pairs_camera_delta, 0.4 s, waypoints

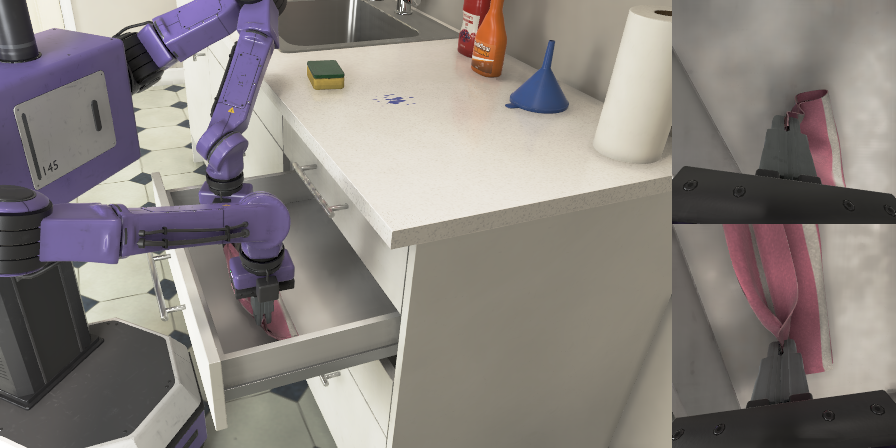R -125 153 1039, -7 76 64, 94 -16 30, 4. L -212 33 1227, -3 84 55, 100 7 -6, 3. Camera 1360, 3 -84 -54

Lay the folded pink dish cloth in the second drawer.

R: position x=-31 y=+23 z=+0 rotation rx=+0.6 ry=+0.4 rz=+0.3 grip=+31 | L: position x=-31 y=+21 z=+3 rotation rx=-0.1 ry=+0.6 rz=+0.1 grip=+32
